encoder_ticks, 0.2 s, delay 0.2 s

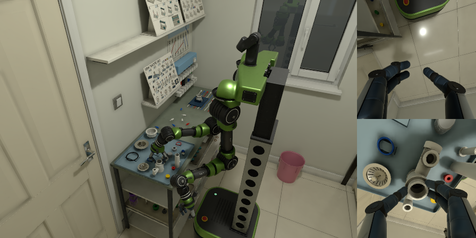R joints -53 30 75 -15 -69 -156, 470 263 865, -3 -1 -100, -87 -50 3, 33, tips 0 -24 145, 12 25 146, -12 26 147. L joints 58 -17 114 -41 -103 -86, 160 479 764, 0 0 -100, -94 35 0, 26, tips 0 22 146, 12 -21 146, -12 -21 146. Torso joints 607. Base. Camera -163 1235 1980, 37 -74 -56, -89 -45 0
1440,2385,2901,1874,1261,278,33,0,-24,145,12,25,146,-12,26,147,2706,1859,3349,1587,871,1070,26,0,22,146,12,-21,146,-12,-21,146,607,0,0,2048

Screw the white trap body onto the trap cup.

1448,2365,3007,1780,1122,410,18,0,-6,138,12,9,142,-12,8,142,2706,1859,3350,1587,871,1070,26,0,22,146,12,-21,146,-12,-21,146,607,0,0,2048
